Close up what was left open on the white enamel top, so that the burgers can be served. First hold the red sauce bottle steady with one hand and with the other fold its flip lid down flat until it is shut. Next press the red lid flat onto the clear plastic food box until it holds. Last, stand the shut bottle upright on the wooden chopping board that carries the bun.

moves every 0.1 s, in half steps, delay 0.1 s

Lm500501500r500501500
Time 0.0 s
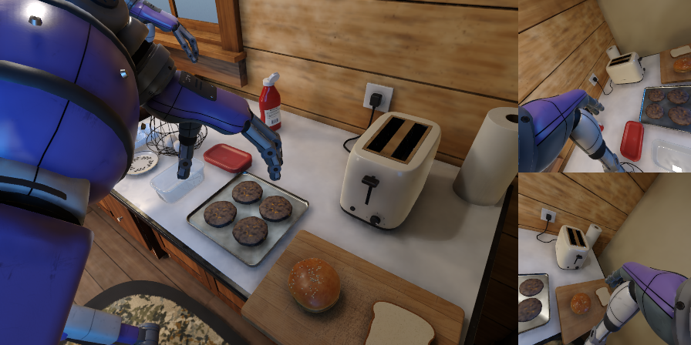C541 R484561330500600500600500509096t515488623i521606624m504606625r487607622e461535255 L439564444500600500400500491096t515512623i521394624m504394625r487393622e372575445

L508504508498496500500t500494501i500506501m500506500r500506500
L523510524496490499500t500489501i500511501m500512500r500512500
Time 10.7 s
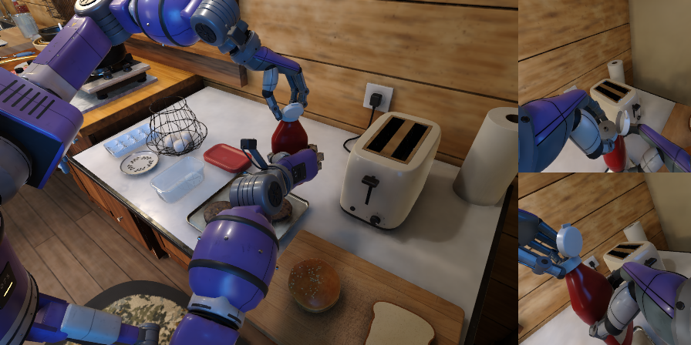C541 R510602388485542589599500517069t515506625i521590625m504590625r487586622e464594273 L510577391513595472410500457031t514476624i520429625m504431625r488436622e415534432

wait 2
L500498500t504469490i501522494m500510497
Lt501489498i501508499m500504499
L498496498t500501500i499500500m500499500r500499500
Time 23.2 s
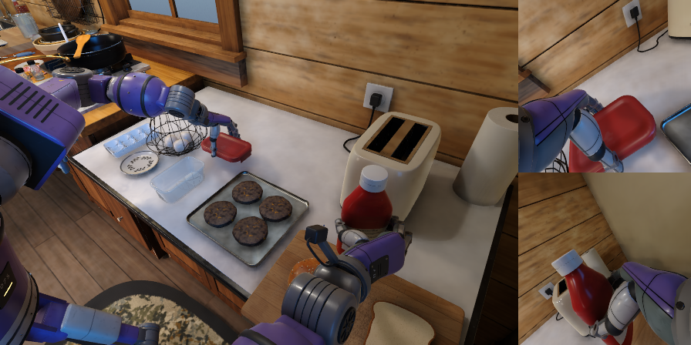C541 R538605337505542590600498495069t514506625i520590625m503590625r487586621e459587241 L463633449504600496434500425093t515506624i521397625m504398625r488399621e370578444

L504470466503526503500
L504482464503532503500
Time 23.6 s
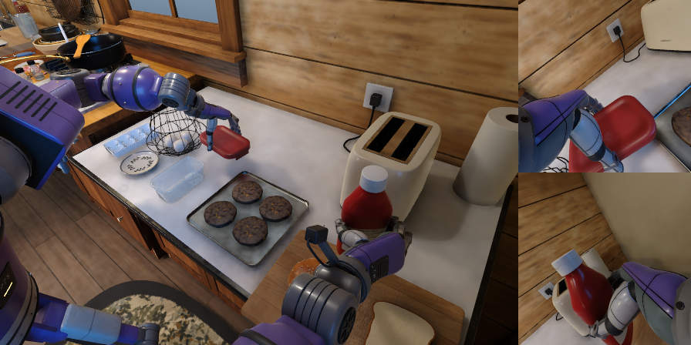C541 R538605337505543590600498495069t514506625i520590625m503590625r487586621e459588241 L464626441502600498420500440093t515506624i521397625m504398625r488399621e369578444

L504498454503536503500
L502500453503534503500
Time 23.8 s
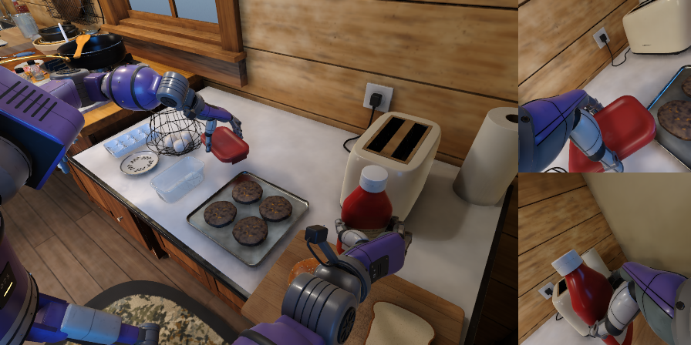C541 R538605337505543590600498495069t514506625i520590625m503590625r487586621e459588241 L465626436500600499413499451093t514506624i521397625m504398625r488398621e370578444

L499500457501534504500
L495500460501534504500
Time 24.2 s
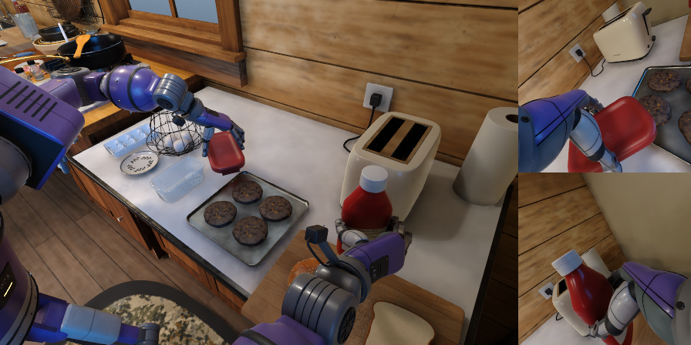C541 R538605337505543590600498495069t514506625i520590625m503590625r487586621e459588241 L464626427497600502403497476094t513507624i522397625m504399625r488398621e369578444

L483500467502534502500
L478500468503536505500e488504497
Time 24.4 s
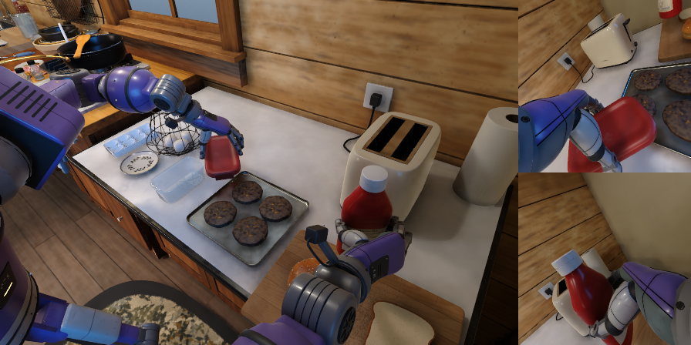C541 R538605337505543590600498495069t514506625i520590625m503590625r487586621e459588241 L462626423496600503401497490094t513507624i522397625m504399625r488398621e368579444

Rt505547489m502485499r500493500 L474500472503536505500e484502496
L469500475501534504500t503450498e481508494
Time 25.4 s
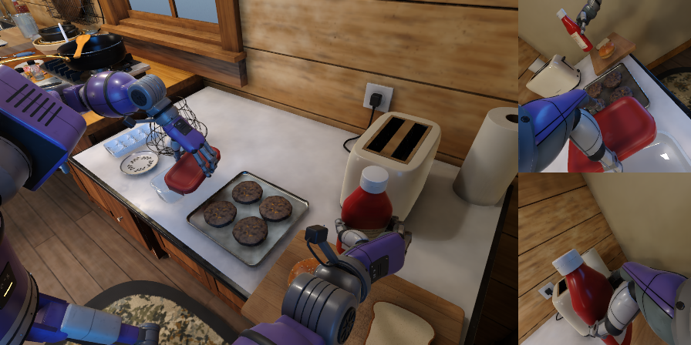C541 R538605337505543590600498495069t515506625i520590625m504590626r487586622e459588241 L443626412495599512415489551094t514507624i522397625m504399625r488399621e356585439

L475500492502520502500
L484500496502510502500
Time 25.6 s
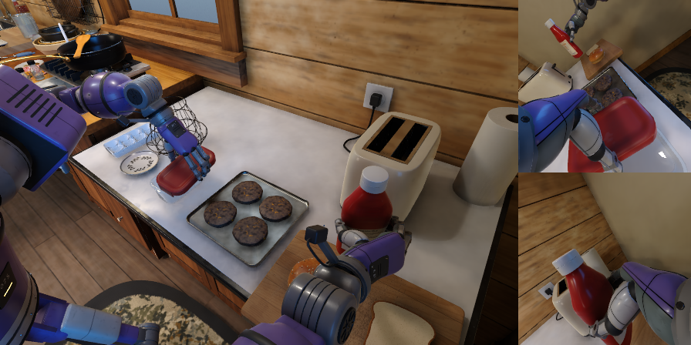C541 R538605337505543590600498495069t515506625i520590625m504590626r487586622e459588241 L439626411495599513422488562094t514507624i522397625m504399625r488399621e353586437

L492500498502504502500t503450498i498526504r500509502
L496500499500502500500
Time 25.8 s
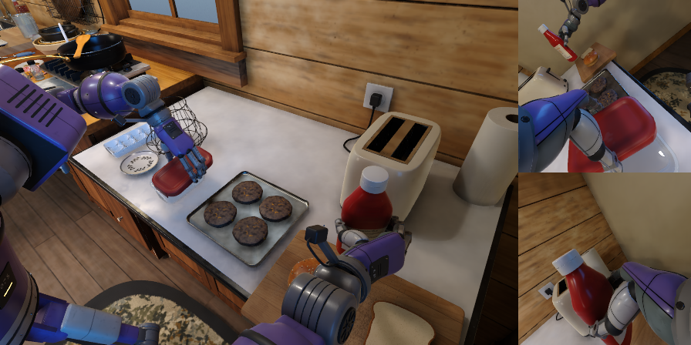C541 R538605337505543590600498495069t515506625i520590625m504590626r487586622e459588241 L437626411494599514424487564094t514507624i522397625m504399625r488399621e353586437

hold
L500498500500500500500
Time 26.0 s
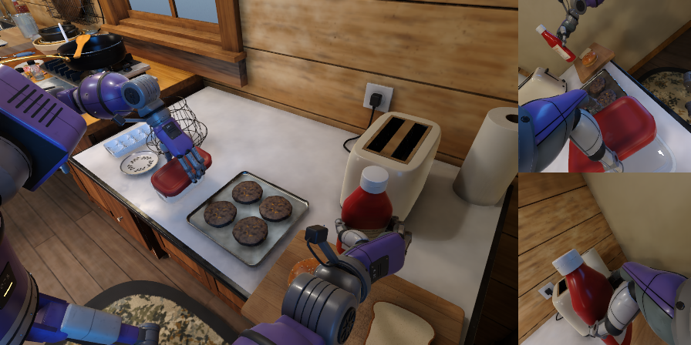C541 R538605337505543590600498495069t515506625i520590625m504590626r487586622e459588241 L437626411495599514424487564094t516507624i521397625m504399625r487399622e352586437

Lt500450498m501517500r500507501
L500500500
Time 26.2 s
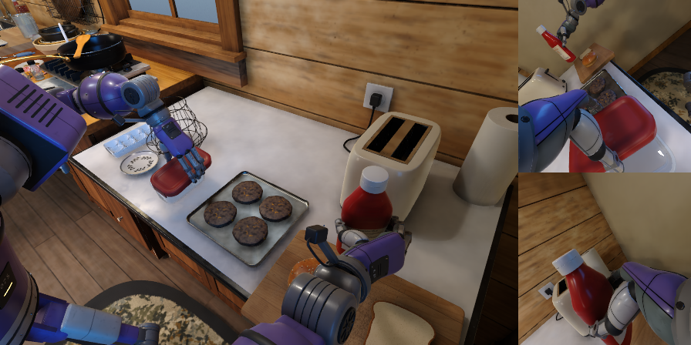C541 R538605337505543590600498495069t515506625i520590625m504590626r487586622e459588241 L437626411495599514425487564094t516507624i520397625m504399625r487399622e352586437

hold
hold
L482500514498500500500
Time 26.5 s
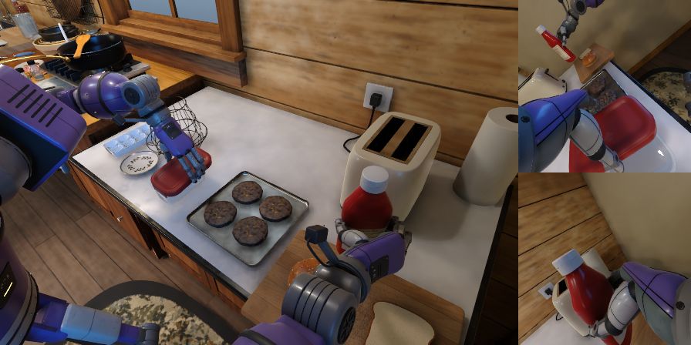C541 R538605337505543590600498495069t515506625i520590625m504590626r487586622e459588241 L437626411495599514424487564094t516507624i520397625m504399625r487399622e352586437

L469502530496502499500t499450498i500526504
L466506531494502499500
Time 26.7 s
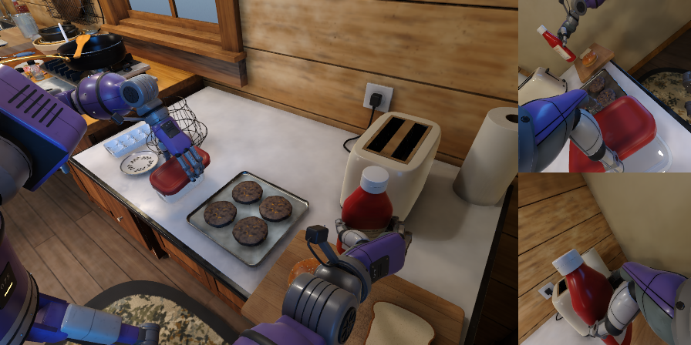C541 R538605337505543590600498495069t515506625i520590625m504590626r487586622e459588241 L434626414495599512425488565094t516507624i520397625m504399625r487399622e348589435

L472510524
L482518514498500500500
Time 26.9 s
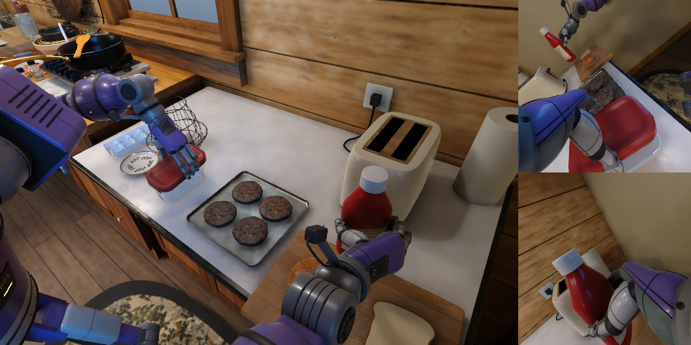C541 R538605337505543590600498495069t515506625i520590625m504590626r487586622e459588241 L431627417496599511425490565094t515507624i521397625m504399625r487399622e345590432

L494522507t499450498e489502493
L500524502e494496499
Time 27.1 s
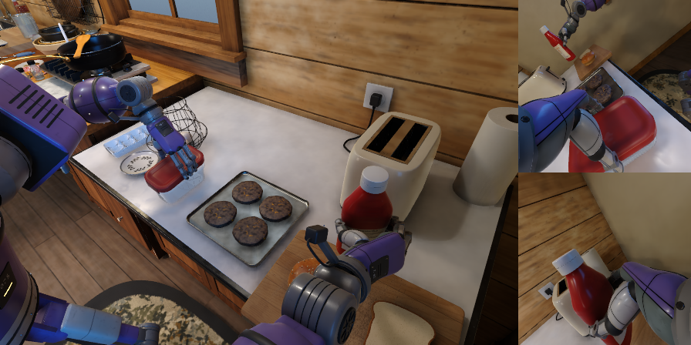C541 R538605337505543590600498495069t515506625i520590625m504590626r487586622e459588241 L430630417496599510425490565094t515507624i521397625m504399625r487399622e344591431

L500522502
L499512506
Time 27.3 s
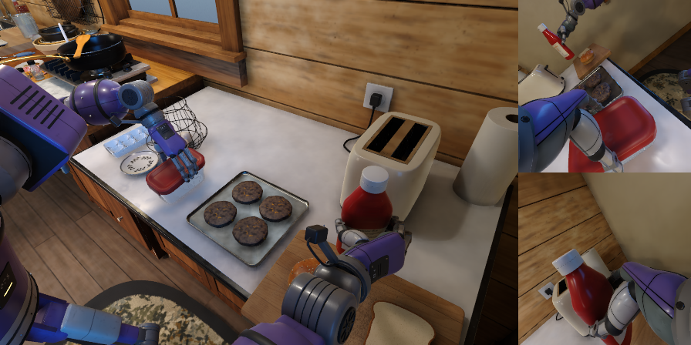C541 R538605337505542590600498495069t515506625i520590625m504590626r487586622e459587241 L430632418496599510425490565094t514507624i521397625m504399625r487399622e343591431

L498504510
L499500514
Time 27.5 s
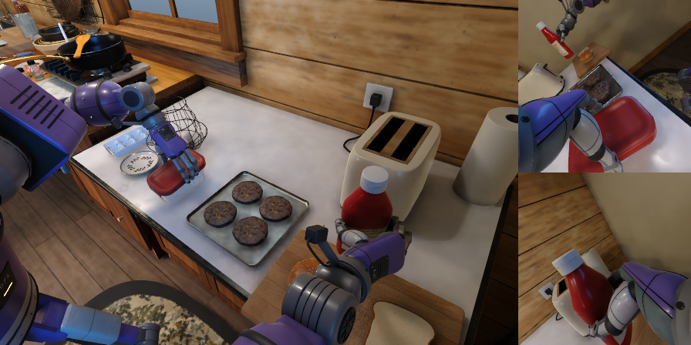C541 R538605337505543590600498495069t515506625i520590625m504590626r487586622e459587241 L430633419496599510425490565094t514507624i521397625m504399625r487399622e343591431

L499500514
Rm500485498r501493500 L498502510497500497500
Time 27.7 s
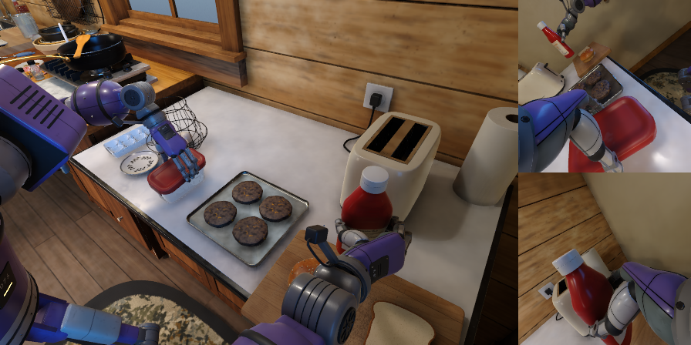C541 R538605337505543590600498495069t515506625i520590625m504590626r487586622e459587241 L430633420496599510425490565094t514507624i521397625m504399625r487399622e343591431

L497506505491500496500
L497508505487500495500
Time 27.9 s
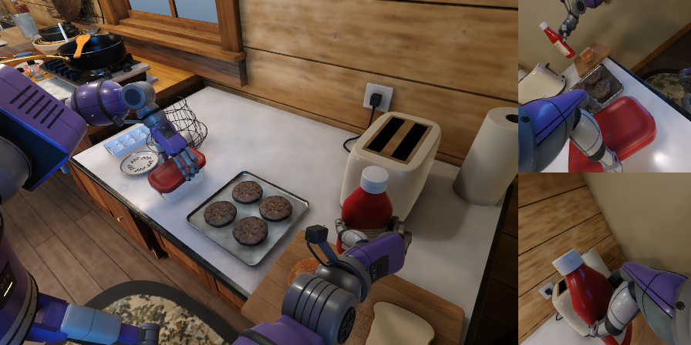C541 R538605337505543590600498495069t515506625i520590625m503590626r487586622e459587241 L430634421497600507425494566094t514507624i521397625m504399625r487399622e342592430

L499508506487500493500
L499506504489500493500
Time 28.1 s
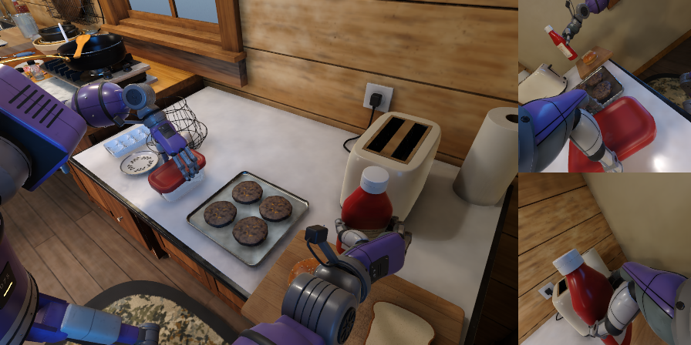C541 R538605337505543590600498495069t515506625i520590625m503590626r487585622e459587241 L430635421499600503425497566094t514507624i521397625m504399625r487399622e342592429

L497506503491500496500
L497508503494500499500
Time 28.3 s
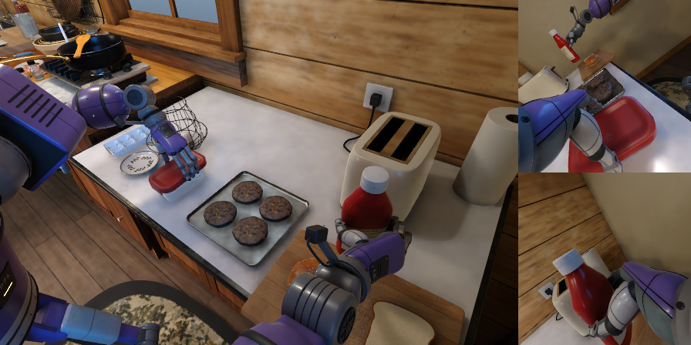C541 R538605337505543590600498495069t515506625i520590625m503590626r487585622e459587241 L430635421502600498425502566094t514507624i521397625m504399625r487399622e341594428

L498508502
L500506500
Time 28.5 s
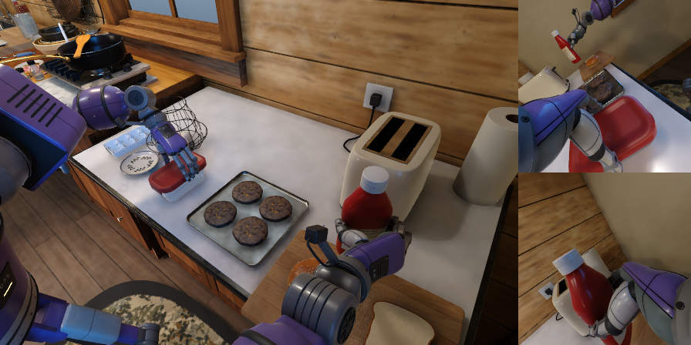C541 R538605337505543590600498495069t515506625i520590625m503590626r487585622e459587241 L430636422502600497425503566094t514507624i521397625m504399625r487399622e341595428

hold
hold
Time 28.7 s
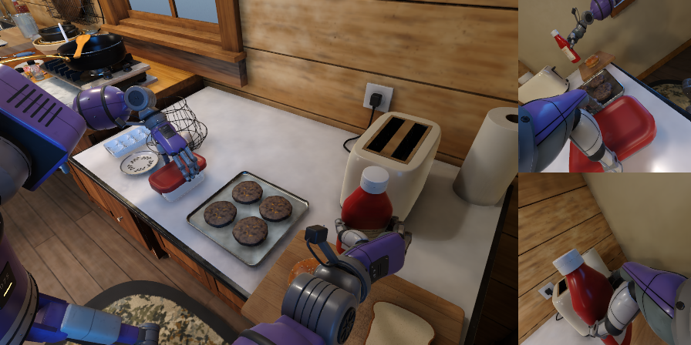C541 R538605337505543590600498495069t515506625i520590625m503590626r487585622e459587241 L430636422501600497425503566094t514507624i521397625m504399625r487399622e341595428

L498508500
L498514500
L498518500
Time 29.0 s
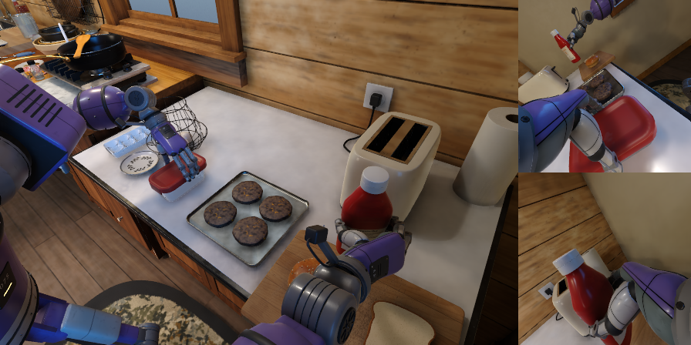C541 R538605337505543590600498495069t515506625i520590625m503590626r487585622e459587241 L430636421501600497425503566094t514507624i521397625m504399625r487399622e341595428

L498522500
Lt503448498i499527504r501506501
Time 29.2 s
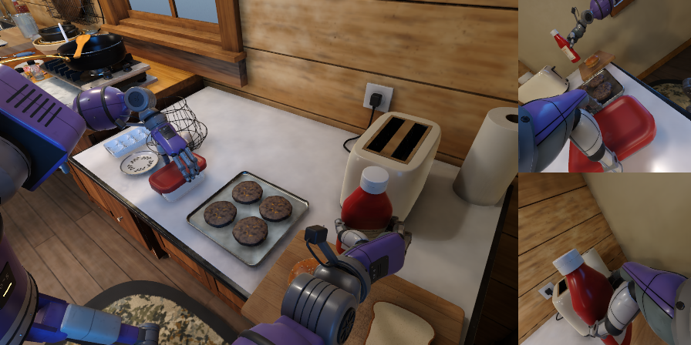C541 R538605337505542590600498495069t515506625i520590625m503590626r487585622e459587241 L430637421502600498425503566094t514507624i521397625m504399625r487399622e341595428

hold
L500520502498500502500
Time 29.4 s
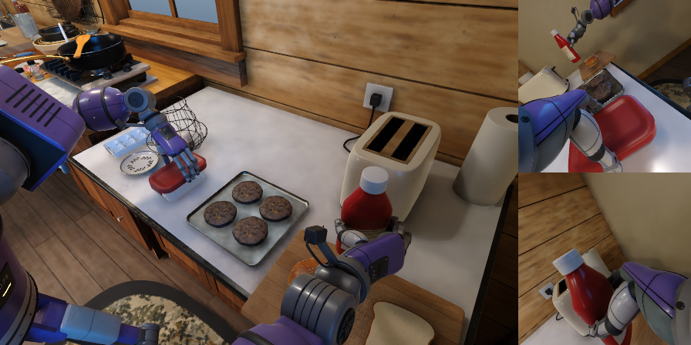C541 R538605337505542590600498495069t515506625i520590625m503590626r487585622e459587241 L430637421502600498425503566094t514507624i521397625m504399625r487399622e341595428

hold
L498520500
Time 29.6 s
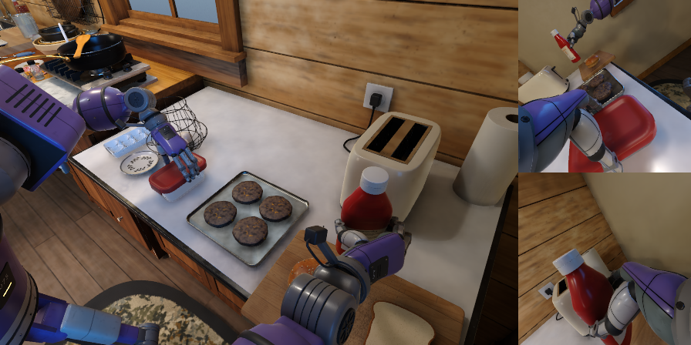C541 R538605337505542590600498495069t515506625i520590625m503590626r487585622e459587241 L430637422502600497425503566094t514507624i521397625m504399625r488399622e341595428

R505498497 Lt502461501i499520504m500512500r500505501
R515500481498502500500 L498516500t500487502i500507502m500504500r500502500
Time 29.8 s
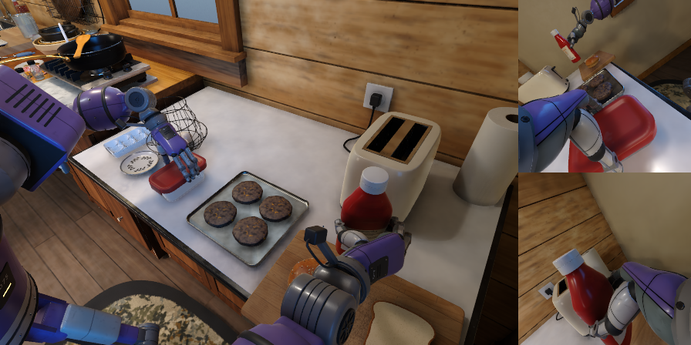C541 R538605337505542590600498495069t515506625i520590625m503590626r487585622e459587241 L430637421502600497425503566094t514507624i521397625m504399625r488399622e341595428

R525506463496502499500 L498512500t500501500i500499500m500499500r500499500
R526524459496500501500 L498508502t500501500m500499500r500499500
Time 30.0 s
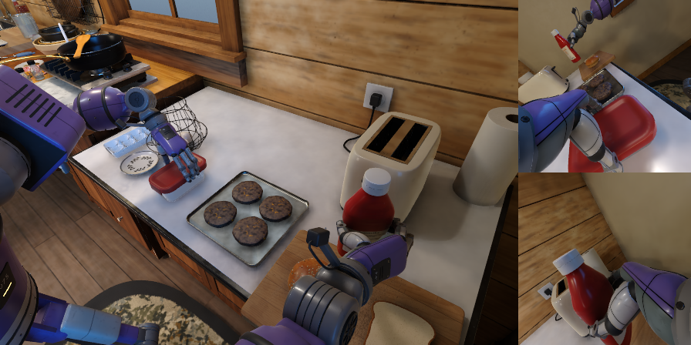C541 R539605335506543590600498495069t515506625i520590625m503590626r487585622e459587241 L430637421502600497425503566095t514507624i521396625m504399625r488398622e341595428

R519544469 L498504502t500501500i500499500m500498500r500498500
R510556484 L498498502t500501500i500499500m500498500r500498500
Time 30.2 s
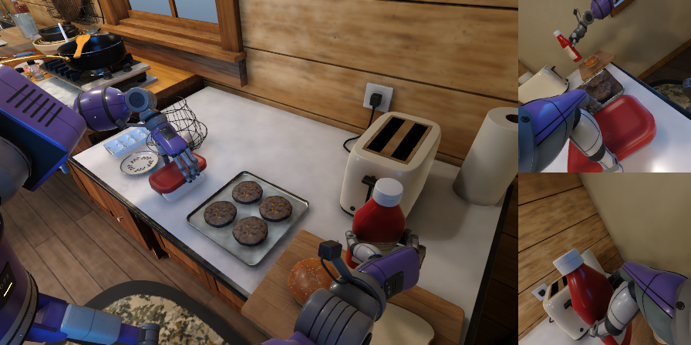C541 R543609330505545589600498495069t515506625i520590625m503590626r487585622e459586240 L430637421502600497425503566096t514510623i521393624m504397625r488397622e341595428

R503558495 L498490500t501504499i500497498m500495499r500494499
R500548498 L500468500t501512495i500490494m500490496r500489496
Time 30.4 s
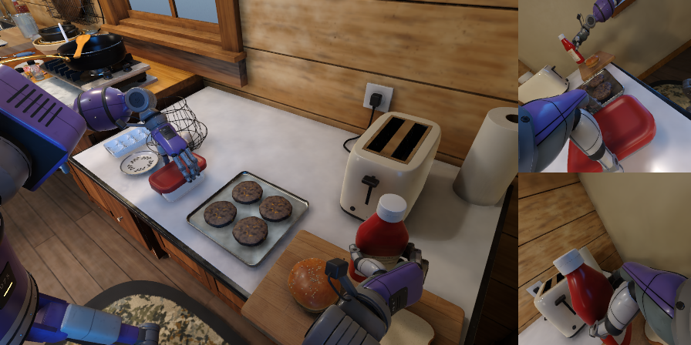C541 R544616329505545589600498495069t515506625i520590625m503590626r487585622e459589241 L430637422501600497425503566096t514511623i521393624m504396625r487396622e341595428

R498532498 L500444500t499514493i500489493m500488494r500489494
R498522500 L500426500t499508495i500493496r500492495
